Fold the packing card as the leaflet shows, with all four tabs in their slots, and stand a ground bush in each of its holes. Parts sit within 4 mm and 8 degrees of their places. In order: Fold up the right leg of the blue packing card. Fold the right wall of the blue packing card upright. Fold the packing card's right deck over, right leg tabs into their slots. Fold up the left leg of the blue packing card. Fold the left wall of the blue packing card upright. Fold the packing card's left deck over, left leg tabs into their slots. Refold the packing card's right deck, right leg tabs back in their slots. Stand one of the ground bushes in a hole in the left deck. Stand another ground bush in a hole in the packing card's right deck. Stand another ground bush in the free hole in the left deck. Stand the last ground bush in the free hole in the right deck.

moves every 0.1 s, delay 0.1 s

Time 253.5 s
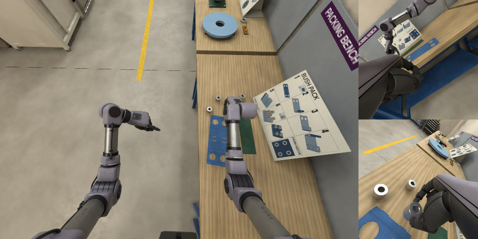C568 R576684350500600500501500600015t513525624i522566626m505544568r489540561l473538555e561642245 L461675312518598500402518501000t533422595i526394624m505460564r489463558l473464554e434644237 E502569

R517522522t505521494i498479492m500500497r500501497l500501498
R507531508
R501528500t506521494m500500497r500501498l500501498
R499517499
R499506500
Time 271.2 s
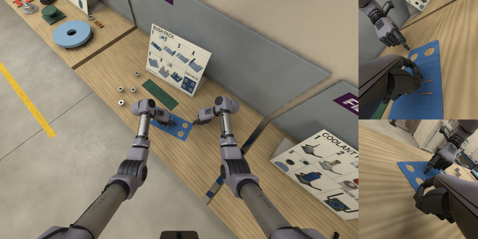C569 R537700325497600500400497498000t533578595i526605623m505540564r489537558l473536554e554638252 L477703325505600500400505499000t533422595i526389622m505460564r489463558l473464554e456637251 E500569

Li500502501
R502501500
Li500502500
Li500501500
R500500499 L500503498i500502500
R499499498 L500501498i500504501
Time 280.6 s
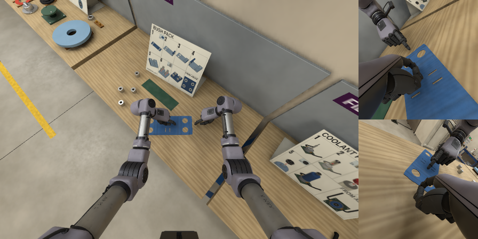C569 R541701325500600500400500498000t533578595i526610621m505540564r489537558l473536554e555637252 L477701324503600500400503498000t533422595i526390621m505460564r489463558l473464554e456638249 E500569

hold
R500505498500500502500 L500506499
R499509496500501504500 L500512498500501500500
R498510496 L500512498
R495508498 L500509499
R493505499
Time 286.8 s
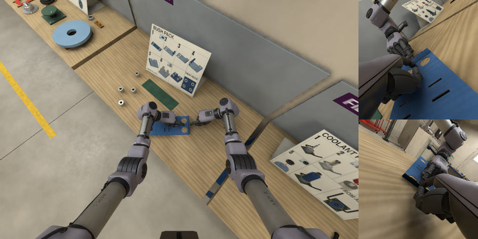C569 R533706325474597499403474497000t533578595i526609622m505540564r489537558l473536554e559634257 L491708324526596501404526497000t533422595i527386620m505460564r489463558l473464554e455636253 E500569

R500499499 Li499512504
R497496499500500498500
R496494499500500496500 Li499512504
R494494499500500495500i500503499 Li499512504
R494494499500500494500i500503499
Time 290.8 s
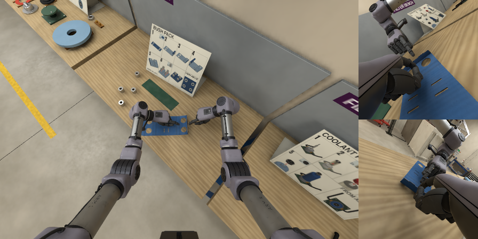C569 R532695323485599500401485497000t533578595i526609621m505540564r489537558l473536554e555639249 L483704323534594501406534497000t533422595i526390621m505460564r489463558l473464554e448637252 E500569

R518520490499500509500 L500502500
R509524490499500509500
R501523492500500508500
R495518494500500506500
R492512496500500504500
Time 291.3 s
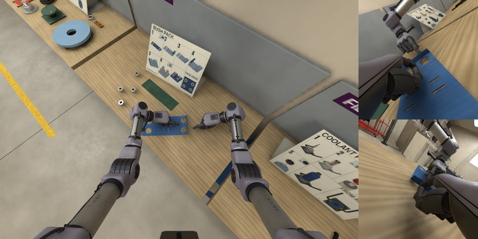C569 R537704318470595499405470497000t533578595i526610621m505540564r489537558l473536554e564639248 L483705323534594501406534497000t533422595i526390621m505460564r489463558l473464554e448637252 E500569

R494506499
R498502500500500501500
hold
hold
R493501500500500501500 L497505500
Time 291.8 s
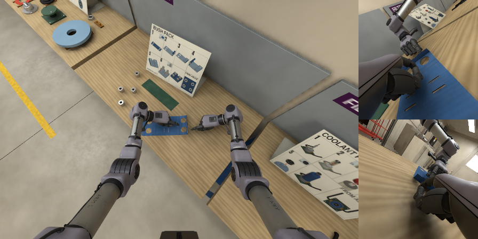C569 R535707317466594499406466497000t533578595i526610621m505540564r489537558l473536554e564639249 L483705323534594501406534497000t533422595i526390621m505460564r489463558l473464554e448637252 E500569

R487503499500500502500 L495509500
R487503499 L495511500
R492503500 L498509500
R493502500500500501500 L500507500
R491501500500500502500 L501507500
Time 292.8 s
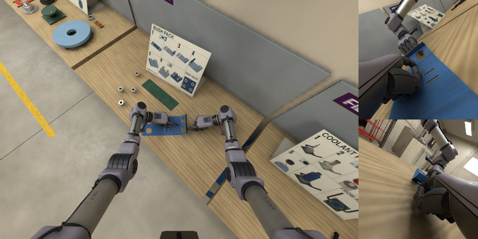C569 R526707317463593499407463497000t533578595i526609622m505540564r489537558l473536554e559639249 L481709324536593501407536497000t533421593i527385619m505460564r489463558l473464554e446634256 E500569

R487496499 Lt500503503i499507503
R485497499 Lt500503504i499509504
R484497499i500502499 Li499510504
R484499499 Li499510504
R486500499 Lt499503504i499512504
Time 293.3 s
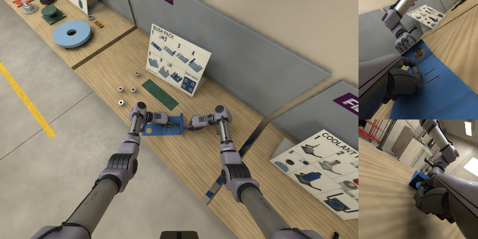C569 R518705317463593499407463497000t533578595i526610621m505540564r489537558l473536554e554640247 L481709324536593501407536497000t533421593i527386620m505460564r489463558l473464554e446634256 E500569

R488500500
R491500500 Li499513504
Li499513504
Lt500503503i499513505
R508500500i500502499
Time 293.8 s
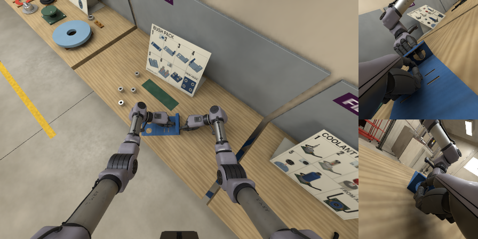C569 R513705317463593499407463497000t533578595i526610621m505540564r489537558l473536554e550640247 L482709324536593501407536497000t532422595i527388620m505460564r489463558l473464554e446634256 E500569

R516500500 Li499514505
R523501500 L501503499i499513504
R524502500 L501501498
R518502500 L501498499i499513504
R511502500i500499501 L500496499t500499499
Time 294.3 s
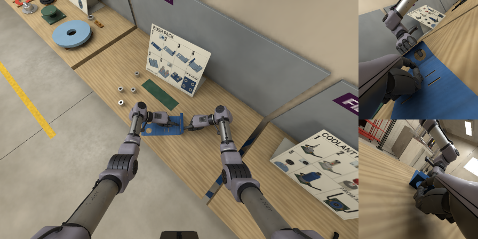C569 R521706317463593499407463497000t533578595i527611620m505540564r489537558l473536554e556640248 L482708324536593501407536497000t532424597i526390622m505460564r489463558l473464554e447635255 E500569

R505502500 L499492500500500503500t500498498
R502501499 L496489499500500504500i499509502
L484486498500500508500t500498498i500505501
L469486495500500512500i501493498
L458489493500500514500i501487496
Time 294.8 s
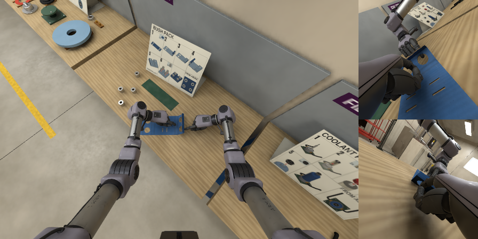C569 R524706317463593499407463497000t533578595i526611621m505540564r489537558l473536554e558640248 L479703323529596501404529497000t532423595i525403625m505460564r489463558l473464554e447638250 E500569

L455494492499500514500i501490497
L460500492499500511500i501494498
L469505494499500508500
L483504496
L495502499500500502500
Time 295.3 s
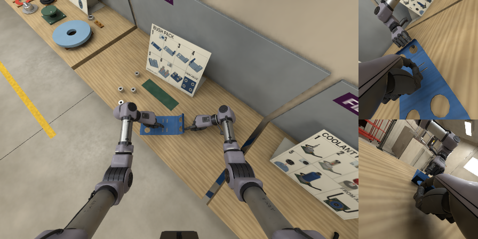C569 R524706317463593499407463497000t533578595i526610621m505540564r489537558l473536554e558640248 L458701319508600500400508497000t532422595i526391622m505460564r489463558l473464554e441641244 E500569

hold
L501500500
R499500500 L499500500
R495500500500501500500 L496504502500501500500
R490499500500502500500 L493509503500502500500
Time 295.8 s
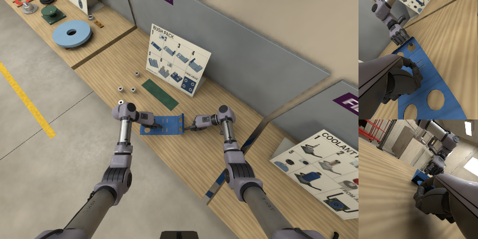C569 R524706317463593499407463497000t533578595i526610621m505540564r489537558l473536554e558640248 L456702319507600500400507497000t532422595i526390622m505460564r489463558l473464554e440641244 E500569

R488499499 L494510503
R488498500 L498508501
R486498500 L500507499
R484498500 Li499505502
R482499499 L501506499
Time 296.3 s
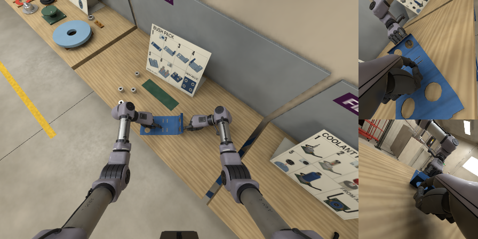C569 R518705317463593499407463499000t533578595i526610622m505540564r489537558l473536554e554640246 L454705320508600500400508499000t532422595i527386620m505460564r489463558l473464554e438640247 E500569

R481499499 Li499507503
R481500499500500501500
R483501499500500502500 Li499508503
R485501500500500503500 Li499509503
R485500500500500504500i500501499 Li499510504
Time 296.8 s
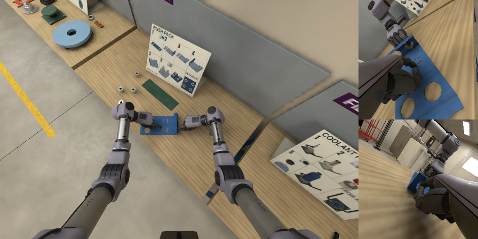C569 R508705316461592499408461499000t533578595i526610622m505540564r489537558l473536554e548640246 L454705320509600500400509499000t532422595i527386620m505460564r489463558l473464554e438640247 E500569

R486499500500500505500
R486499500500500505500
R488500500500500504500 Li499511504
R488500499 Li499512504
R488501499500500502500i500503499
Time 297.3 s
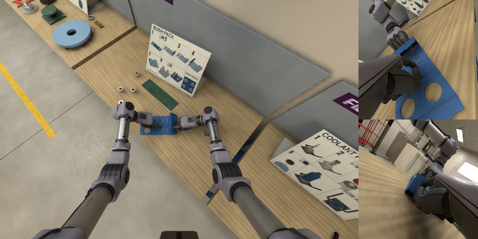C569 R500705317454589499411454499000t533578595i526609622m505540564r489537558l473536554e545639249 L454705320510600500400510499000t532422595i527387620m505460564r489463558l473464554e438640247 E500569

R489502500500500502500 Li499512504
R491502500 Li499513504
R492502500i500503499
R493502499 Li499513504
R494501499 Li499513504
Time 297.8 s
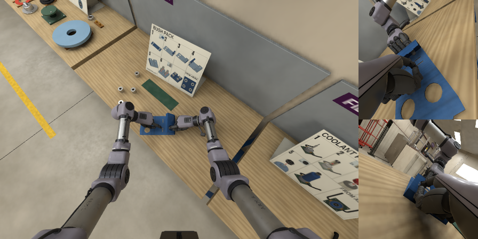C569 R495706317452588499412452499000t533579593i526610621m505540564r489537558l473536554e543637250 L454705320510600500400510499000t532422595i527388620m505460564r489463558l473464554e438640247 E500569

Rt500499502 Li499513504
Li499514504
R503499499
R509498499
R516496499i500503498
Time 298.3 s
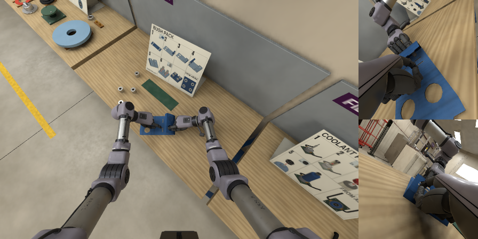C569 R494706316452588499412452499000t533579594i526610622m505540564r489537558l473536554e542637250 L454705320510599500401510499000t532422595i527389621m505460564r489463558l473464554e438640247 E500569

R520495499t500499502 Li498515505
R523494500t500499500
R526494500t500500499
R528495500500500501500i500500501 Li498516505
R527497500i500498501
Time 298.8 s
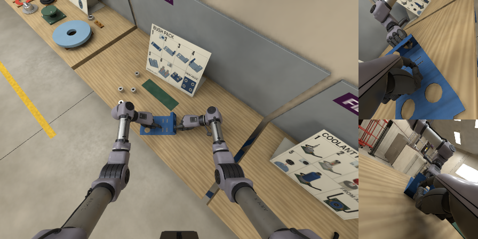C569 R505703316452588499412452499000t533577595i527612620m505540564r489537558l473536554e549640248 L454705320510599500401510499000t532422595i527388621m505460564r489463558l473464554e438640247 E500569

R525499501
R522500501
R516501504
R509502506
R503502511 Li498516504
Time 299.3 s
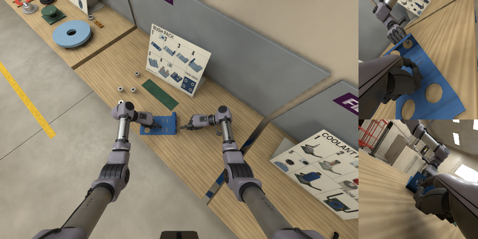C569 R517703317451587499413451499000t533578594i526610621m505540564r489537558l473536554e557639249 L455705320510599500401510499000t532422595i527389621m505460564r489463558l473464554e438640247 E500569

R499502514
R496501515
R494500512
R496500506 Li498516504
hold
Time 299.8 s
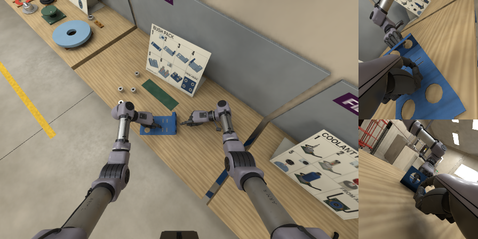C569 R517703324451587499413451499000t533578594i526610621m505540564r489537558l473536554e556632259 L455705320510599500401510499000t532422595i527389621m505460564r489463558l473464554e438640247 E500569

Li498517504
hold
R499500500
hold
R495499500
R486498500 Li498517505
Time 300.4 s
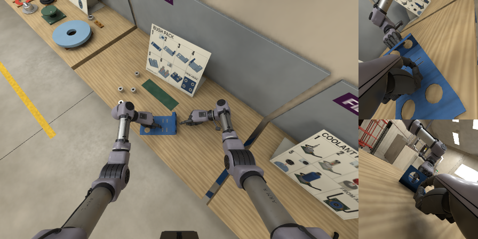C569 R516703324451587499413451499000t533578594i526610621m505540564r489537558l473536554e556632260 L455705320510599500401510499000t532422595i526390621m505460564r489463558l473464554e438640247 E500569

R482498500
R486499499
R491500499
R492500500
R491501500i500499501
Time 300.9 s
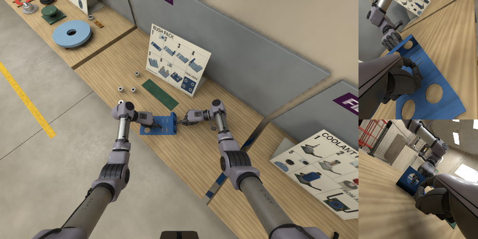C569 R509702324451587499413451499000t533578594i526610621m505540564r489537558l473536554e552632259 L455704320510599500401510499000t532422595i526390621m505460564r489463558l473464554e438640247 E500569

R492501500
R493502499i500500501
R493503499
R494503499 Li498518505
R495503500i500499500
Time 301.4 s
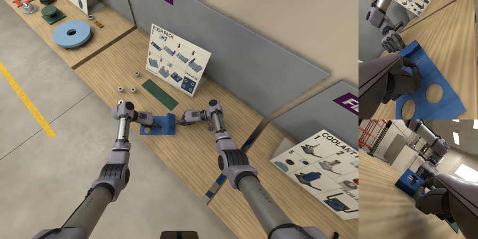C569 R505703324451587499413451499000t533578594i526610622m505540564r489537558l473536554e550632260 L455704320510599500401510499000t532422595i526390621m505460564r489463558l473464554e438640247 E500569

R497504500
R498504500
R498504499i500501499 Li498518504
R499505499i500500499
Ri500499500 L498507498
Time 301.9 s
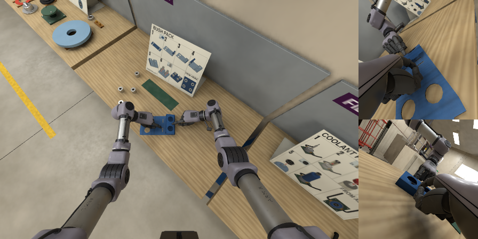C569 R504705324451587499413451499000t533578594i527612621m505540564r489537558l473536554e549630262 L455704320510599500401510499000t532422595i526390621m505460564r489463558l473464554e438640247 E500569

hold
Ri500498501
Ri500497501
hold
Ri500496502
hold
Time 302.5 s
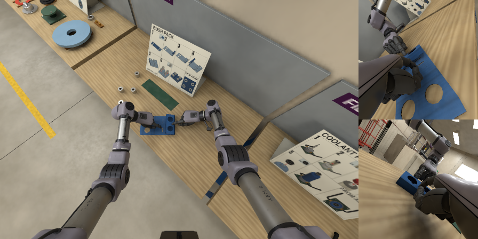C569 R504705324451587499413451499000t533578594i527613620m505540564r489537558l473536554e550629264 L455704320510599500401510499000t532422595i526390621m505460564r489463558l473464554e438640247 E500569

hold
Ri499495502 Li498517504
Ri499494502
hold
Li498517505
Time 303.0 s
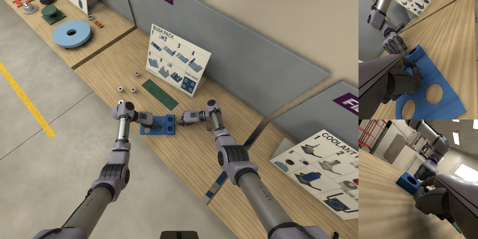C569 R504705324451587499413451499000t533578594i527612621m505540564r489537558l473536554e550629264 L455704320510599500401510499000t532422595i526390621m505460564r489463558l473464554e438640247 E500569

Ri499494502
R500502499 L498505498
L498502498
R501502499 L498500498
R501503499 L498498498
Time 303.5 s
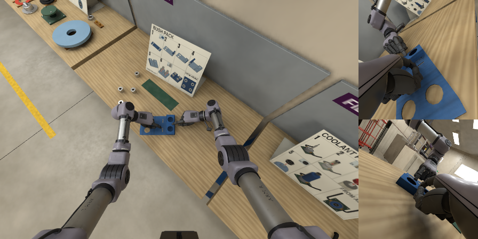C569 R504706324451587499413451499000t533578594i527611621m505540564r489537558l473536554e549628264 L455704320509600500400509499000t532422595i526393623m505460564r489463558l473464554e438640247 E500569

L500498500i499514503
L505498503i499508501
Ri499494503 L511498507i500504500
Ri499493503 L516500510500500503500
L517501509i501494499
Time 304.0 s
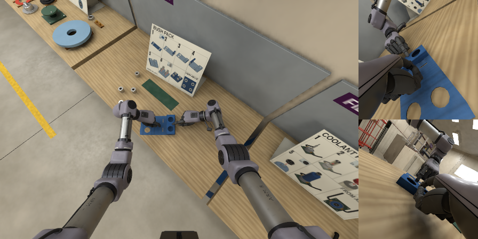C569 R504706324451587499413451499000t533578594i527611621m505540564r489537558l473536554e550628265 L457702322507600500400507499000t532422595i525405625m505460564r489463558l473464554e440640248 E500569

Ri499494502 L513501504i501493499
L507501500i501493499
L505500499i501493498
Ri499493502 L504500500i501492498
L503500500i501493497
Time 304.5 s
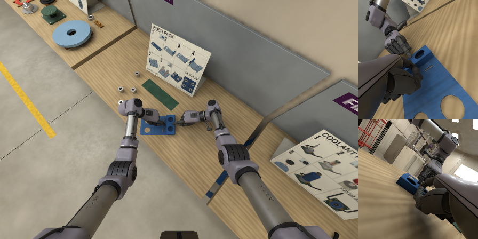C569 R504706324451587499413451499000t533578594i527611621m505540564r489537558l473536554e550628264 L462702324505600500400505499000t532422595i526396623m505460564r489463558l473464554e445638250 E500569

hold
Ri499493502 L502500500i500497499
Li500497499
hold
Li500496498
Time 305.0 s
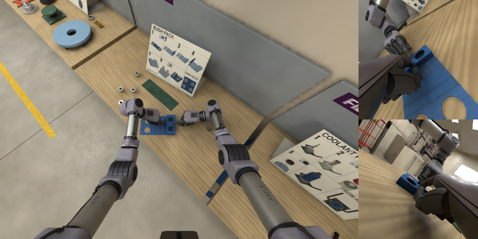C569 R504706324450587499413450499000t533578594i526610621m505540564r489537558l473536554e550628265 L463702324505600500400505499000t532422595i526392622m505460564r489463558l473464554e446638250 E500569

hold
Li500496498
hold
Li500497499
Ri499494503 L500500499i500496499
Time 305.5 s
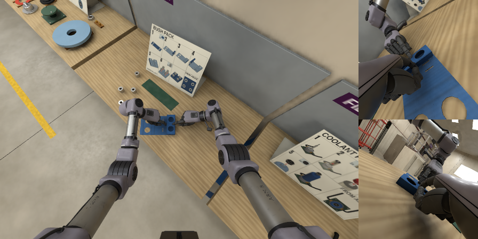C569 R504706324450587499413450499000t533578594i526610621m505540564r489537558l473536554e550628265 L463702324505600500400505499000t532422595i526391621m505460564r489463558l473464554e446638250 E500569

L497500499
L494500499
Ri499494502 L494501499
Ri500495502 Li500500501
L501501499i500502501
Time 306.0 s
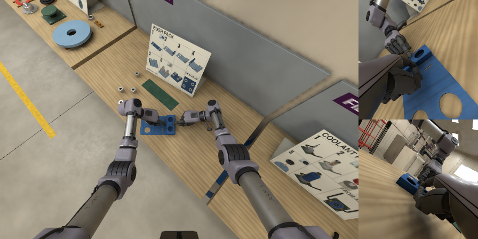C569 R504706324450587499413450499000t533578594i526611622m505540564r489537558l473536554e550628265 L461702324505600500400505499000t532422595i527387620m505460564r489463558l473464554e445638250 E500569

L503500500i500503501
Ri500495501 L503500500i500502500
R500502500 L503500500
L503500499
Ri499493502 L504500499
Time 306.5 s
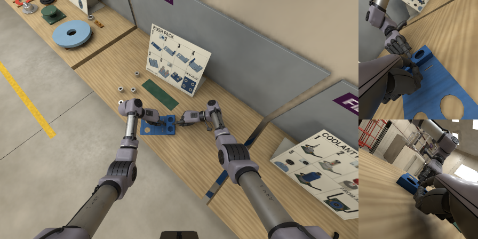C569 R504706324451587499413451499000t533578594i527611621m505540564r489537558l473536554e550628265 L462702324505600500400505499000t532422595i526391622m505460564r489463558l473464554e445638250 E500569

Ri499492502 L504500499
hold
Li500497499
Ri499492503 Li500496499
hold
Li501495498
Ri499493503
hold
Ri499494502 L501500500i501494498
R501501499 L497500499
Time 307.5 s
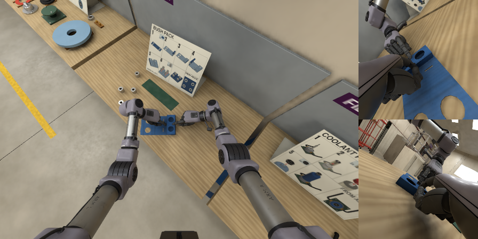C569 R504706324450587499413450499000t533578594i526610622m505540564r489537558l473536554e550627265 L463702324505600500400505499000t532422595i526392622m505460564r489463558l473464554e446639250 E500569

R501500499 L493499499
L494499498i501496498
R499499499 L497498499i500501500
R500493500 L500493500i500503501
R500486499500500498500i500497501 L499487500i500504501
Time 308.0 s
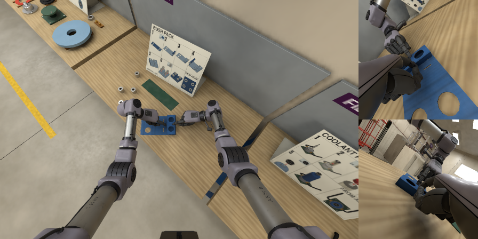C569 R505705324451587499413451499000t533578594i526607622m505540564r489537558l473536554e550630262 L461701323505600500400505499000t532422595i527387620m505460564r489463558l473464554e445639249 E500569

R501475500500500496500i500501500 L495477500500500499500
R504468500500500493500i501505499 L489471500500500498500
R507471500500500489500i501505498 L478477500500500495500
R509480500500500486500 L468487500500500492500
R509485500500500485500 L461492500500500491500
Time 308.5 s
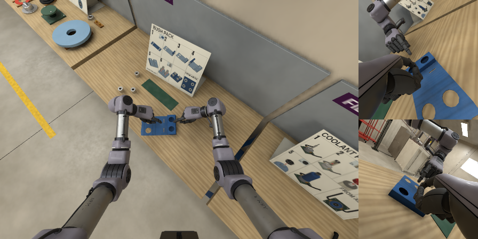C569 R508692324463593500407463499000t533578594i526609622m505540564r489537558l473536554e547638251 L455690323510599500401510499000t532422595i526390621m505460564r489463558l473464554e439639248 E500569

R509488500500500485500 L462493500500500491500
R506493500500500491500 L478496500500500494500
L492499500
hold
hold
